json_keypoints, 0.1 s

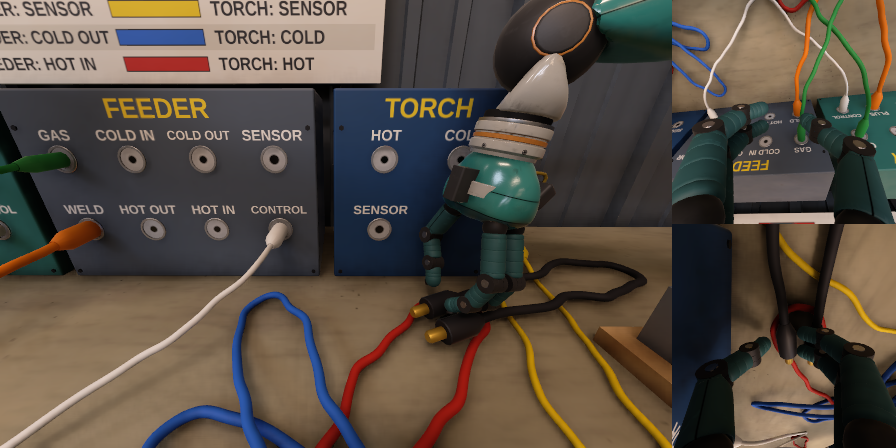R 437 -127 33, -3 18 -98, -95 -32 -3, 28, tips 0 -23 145, 12 22 145, -12 22 146. L 379 300 240, 21 -4 -98, 17 98 0, 34, tips 0 26 145, 12 -25 146, -12 -25 147. Base. Head 0 23. Camera 201 0 210, 92 0 -39, 0 -100 0
{"right": {"points": [440.2, -148.5, 151.2, 460.0, -119.5, 33.9, 414.1, -135.2, 32.3], "thumb": [0.0, -23.4, 145.4], "index": [11.5, 22.4, 145.3], "middle": [-11.5, 22.0, 145.6]}, "left": {"points": [353.4, 304.8, 357.7, 383.3, 327.2, 240.4, 373.8, 273.8, 240.4], "thumb": [0.0, 26.3, 145.3], "index": [11.5, -25.0, 146.4], "middle": [-11.5, -25.0, 146.8]}, "base": [0.0, 0.0, 0.000], "head": [0.001, 0.398]}

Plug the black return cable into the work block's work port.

{"right": {"points": [433.8, -133.8, 160.9, 455.3, -104.3, 43.8, 407.2, -120.6, 41.9], "thumb": [0.0, -24.4, 145.4], "index": [11.5, 22.7, 146.2], "middle": [-11.5, 23.0, 146.4]}, "left": {"points": [353.1, 305.0, 357.8, 383.1, 327.4, 240.6, 373.6, 274.0, 240.5], "thumb": [0.0, 26.2, 145.4], "index": [11.5, -24.5, 146.6], "middle": [-11.5, -24.4, 146.9]}, "base": [0.0, 0.1, 0.000]}
